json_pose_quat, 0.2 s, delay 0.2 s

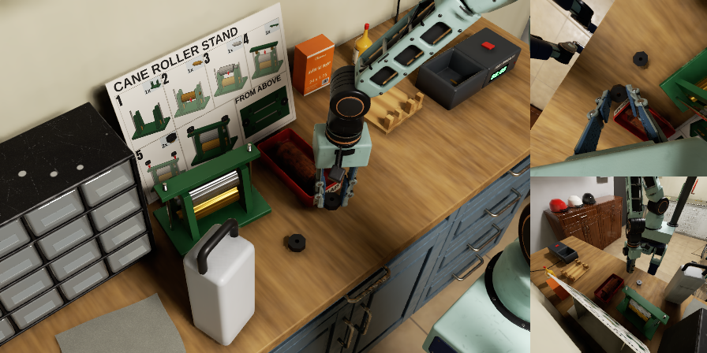R 421 10 924, 1 0 -100, 63 78 0, 34. Base. Camera -9 615 1876, 45 -44 -77, -68 -73 1
{"arm": {"position": [0.421, 0.010, 0.924], "rotation": [0.003, 0.335, 0.942, -0.001], "gripper": 0.034}, "base": [0.000, 0.000, 0.000]}

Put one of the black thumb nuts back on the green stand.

{"arm": {"position": [0.458, 0.022, 0.982], "rotation": [0.001, 0.204, 0.979, 0.000], "gripper": 0.025}}
